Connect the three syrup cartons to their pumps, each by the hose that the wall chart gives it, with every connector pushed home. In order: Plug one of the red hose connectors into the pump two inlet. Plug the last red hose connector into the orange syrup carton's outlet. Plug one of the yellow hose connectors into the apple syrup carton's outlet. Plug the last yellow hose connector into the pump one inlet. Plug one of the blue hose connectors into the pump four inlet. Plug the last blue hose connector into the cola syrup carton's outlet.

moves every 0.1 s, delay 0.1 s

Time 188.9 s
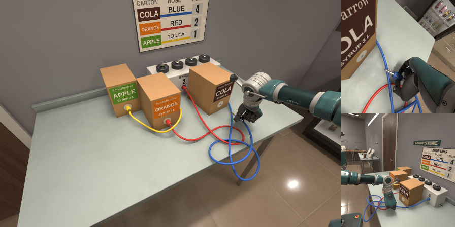C543 R574631370467594489580534549003t517534605i518559608m507545562r490543555l478542551e603556289 E489543

R490497516499500500500e484498518
R485498522e478498524
R485498523500499499500e478500522
R488499518500499499500e481502518
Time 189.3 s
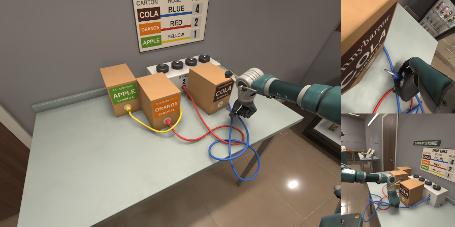C543 R569631379467594487580535549003t517534605i518559608m507545562r490543555l478542551e595555297 E489543

R491499513e484502515
R492499510
R493499508
R494499507
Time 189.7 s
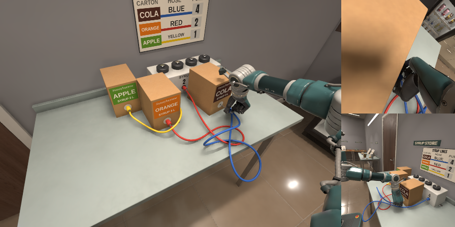C543 R566631384468594487580534549003t517534605i518559608m507545562r490543555l478542551e590555301 E489543

R495499506
R496499503
hold
hold
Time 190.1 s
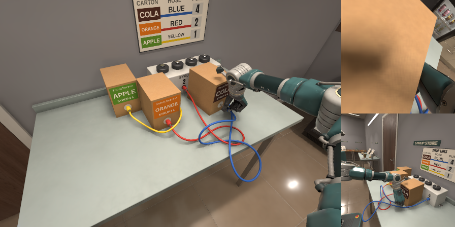C543 R564631386468594487580534549003t517534605i518559608m507545562r490543555l478542551e588556303 E489543

hold
hold
R496499503501502501500
R494499506503505502500
R493499507504506502500
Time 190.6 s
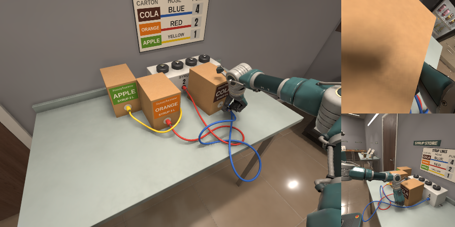C543 R564631387467594488581535547003t517534605i518559608m507545562r490543555l478542551e587556303 E489543

R493498507505506502500
R493498508504505501500
R492498508503502499500t506520490i505478483
R493498507507501491500
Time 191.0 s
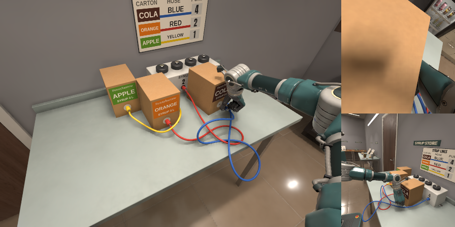C543 R562631390464593496584534542002t515534605i518559608m507545562r490543555l478542551e585557305 E489543

R495498504513500482500
R494498504516499477500
R494498504514499479500
R494498505504499495500
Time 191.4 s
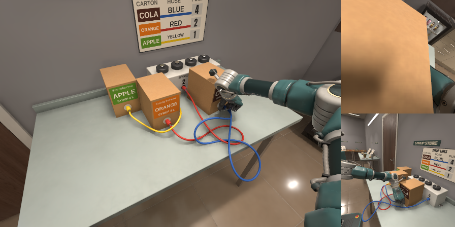C543 R563632391489599512589504545003t515534605i518559607m507545562r490543555l478542551e584555306 E489543

R494498505492499513500
R494497505486499522500
R494498505487499521500
R494498505497499505500
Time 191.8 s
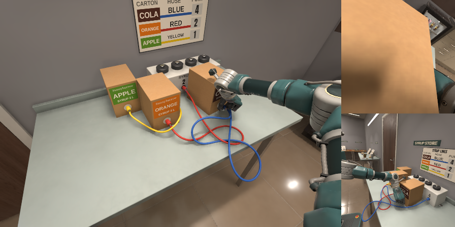C543 R562632392473596502587524543003t515534606i518559607m507545562r490543555l478542551e584556306 E489543

R493498505509499488500t507521489i505479485
R493497504515499478500
R493497504514499479500
R493497504503499495500e493497504
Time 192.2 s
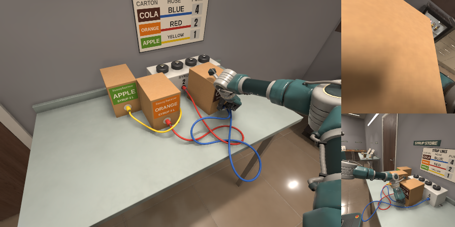C543 R562632393489599513589504545003t516533606i519558606m507545562r490543555l478542551e582555307 E489543

R494497504492499513500e498500502
R495497504486500522500i505480486
R495497503486500523500
R494496503491499515500t507522487i505481487
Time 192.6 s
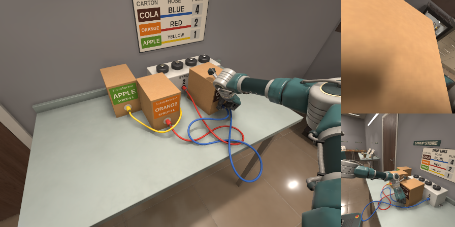C543 R561632393473596502587524543003t516533607i519558605m507545562r490543555l478542551e583556307 E489543

Ri504481489
hold
hold
R496496499500498500500
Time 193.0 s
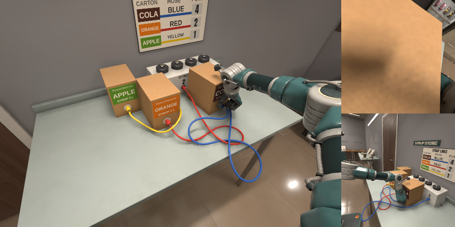C543 R561632393465593496584534542003t516533607i519557605m507545562r490543555l478542551e582557307 E489543

R498496496498496500500t507523485i504482490
R499496495498496500500
R499496495498496499500
hold
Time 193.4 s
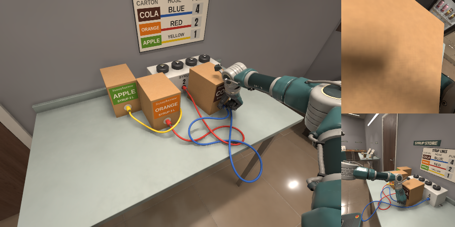C543 R561632391465593493583535545003t518533607i519558605m507545562r490543555l478542551e584556305 E489543

hold
Rt504518490i503486493
R498497498t501506497i501494498
Rt500499500i500499500
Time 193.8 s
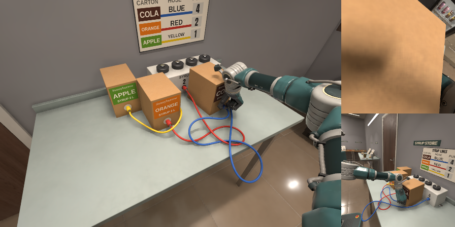C543 R561632390466594491582534546004t518533608i519558606m507545562r490543555l478542551e584556305 E489543

R499496497i500501500
R503489496t500498499
R508479495t500497500i500501499
R511467492t500494499i500504499m500500502r500499501l500499501
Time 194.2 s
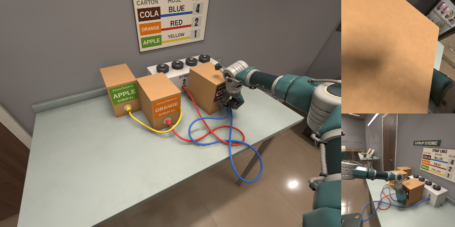C543 R563627390466594491582534546007t518530607i518561606m507545562r490543555l478542551e585555304 E489543

R510461488t499493501i499508500m500499506r500499502
R509458483t499495500i499508501m500498507r500498506l501498505
R507457478t499498499i499505501m500498508r500499504l501499504
R506457477m500500506r500498507l501499506
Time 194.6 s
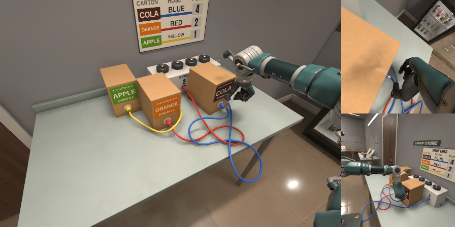C543 R567610384466594492582534546017t517524607i517569607m507543570r490541560l478540555e593548298 E489543

R506456477r500499505
R507456477i500500501m499501502r500499505l500499504e513484483
R508456476r500500502l500500502e513486482
R507458477m500500501r500500501l500500501
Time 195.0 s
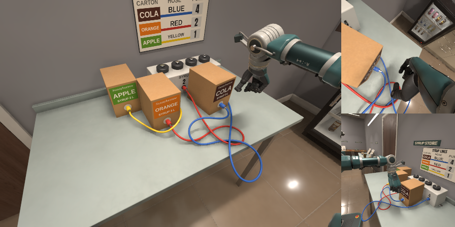C543 R571592375466594492582534546017t517524606i517569608m506544574r490540566l478539559e600542290 E489543

R507461480
R505470485
R502480489
R500490494
